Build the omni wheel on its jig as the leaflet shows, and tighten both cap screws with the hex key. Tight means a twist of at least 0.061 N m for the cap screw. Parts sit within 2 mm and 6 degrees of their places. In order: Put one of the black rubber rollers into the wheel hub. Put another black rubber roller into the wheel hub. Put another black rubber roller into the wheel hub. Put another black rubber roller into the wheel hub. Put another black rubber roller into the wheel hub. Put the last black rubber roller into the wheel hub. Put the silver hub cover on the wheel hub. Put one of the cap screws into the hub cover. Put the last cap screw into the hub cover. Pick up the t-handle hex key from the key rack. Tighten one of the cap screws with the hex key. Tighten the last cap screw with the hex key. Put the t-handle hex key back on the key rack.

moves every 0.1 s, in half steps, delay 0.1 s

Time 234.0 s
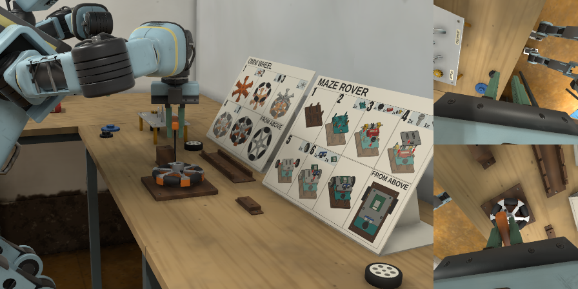C515 R474580560500600500596500529015e448530488 L411572655500600500413500451026e370521721

R500500500500390500500
R500500500500390500500
R500500500500392500500
R500502502500400500500
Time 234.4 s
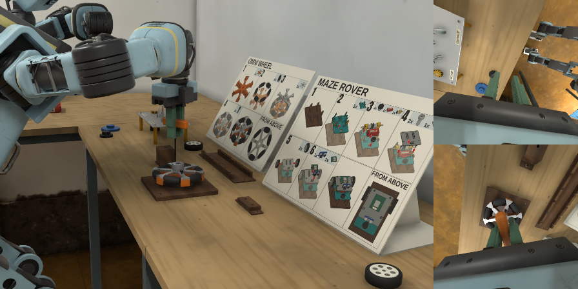C515 R474580560500600500535500594015e448530488 L411572655500600500413500451026e370520721

R500510502500452500500
R500518500500514500500
R500514498500566500500
R500510498500596498500e500508500
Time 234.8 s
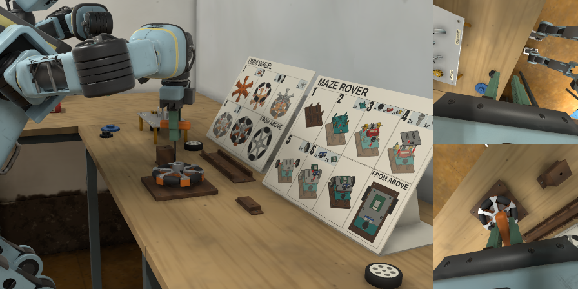C515 R474581560500600500526500596015e448530488 L411572655500600500413500451026e370520721

R502506500500608500500e500508498
R502506500500612500500
R502506500500612500500
R500506500500612498500
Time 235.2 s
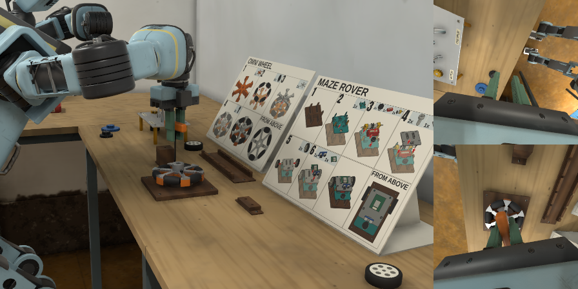C515 R474582560500600500587500549015e448531488 L411572655500600500413500451026e370521721

R500506500500612498500
R500506500500612500500
R500506500502612500500e500506498
R500508500502612500500
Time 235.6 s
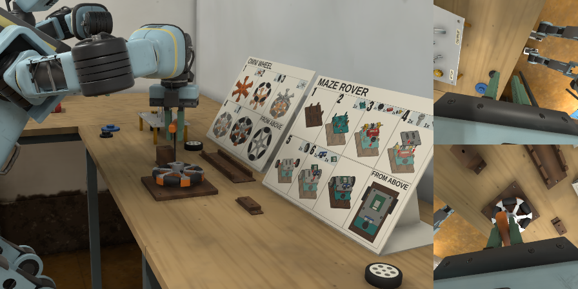C515 R474582560500600499595500469015e448530488 L411572655500600500413500451026e370520721

R500508500502612500500
R500508500500612500500
R500508498500614500500
R502508498502612500500
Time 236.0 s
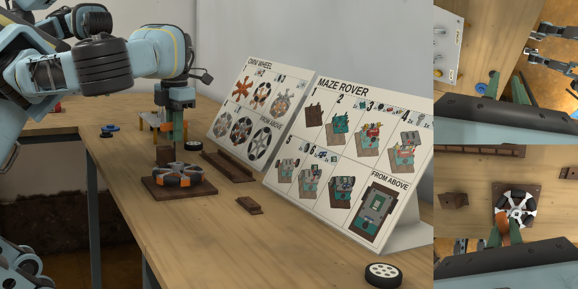C515 R474582560501600499532499405015e447530488 L411572655500600500413500451026e370520721

R502508498502614500500e498506498
R500508500500608500500e502506500
R500500500500482500500e500498500
hold
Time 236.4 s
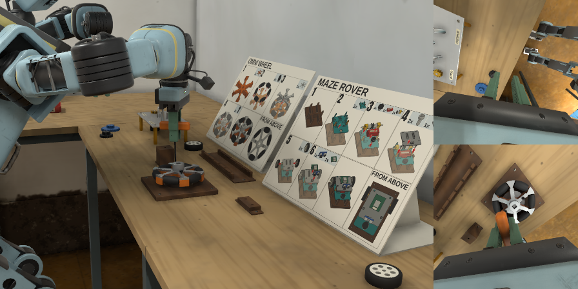C515 R474582560501600500473500404015e447530488 L411572655500600500413500451026e370520721

hold
hold
hold
R500490500
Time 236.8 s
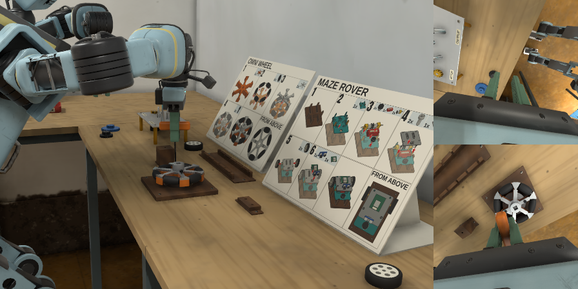C515 R474582560501600500500500400015e447530488 L411572655500600500413500451026e370520721

R500482498500496500500
R500478498500478500500
R501480496500454500500
R506480485500426500500
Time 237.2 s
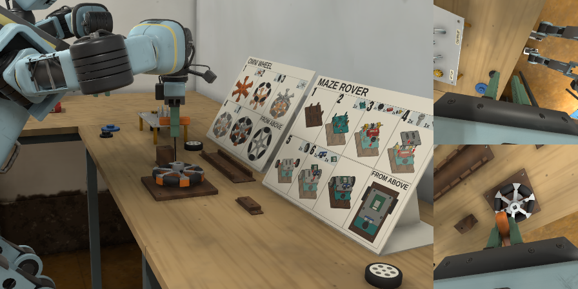C515 R474578560501600500517500401015e447529487 L411572655500600500413500451026e370520721

R510480469500404500500
R514488455498398500500
R519496448498402500500
R517504452498416502500
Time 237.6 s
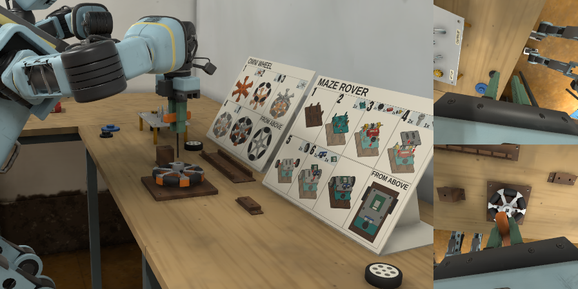C515 R477575551500600501578500437015e443533483 L411572655500600500413500451026e370520721

R513510463498436500500
R507512479498462500500
R501512492
R500508498500496500500
